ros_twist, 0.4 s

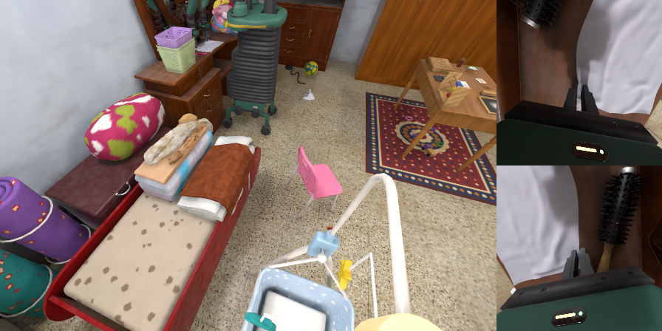R 545 -181 791, 0 0 -100, 99 -12 0, 8. L 571 31 790, 0 1 -100, -99 12 1, 11. Base. Camera -514 2032 1579, 17 -63 -76, -96 -26 1

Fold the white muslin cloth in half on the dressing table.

right_twist: {linear: {x: -0.018, y: 0.002, z: 0.062}, angular: {x: -0.02, y: -0.14, z: 0.00}}
right_gripper: {position: 0.005}
left_twist: {linear: {x: -0.021, y: 0.001, z: 0.062}, angular: {x: -0.03, y: -0.15, z: 0.02}}
left_gripper: {position: 0.003}
cmd_vel: {linear: {x: 0.000, y: 0.000}, angular: {z: 0.000}}
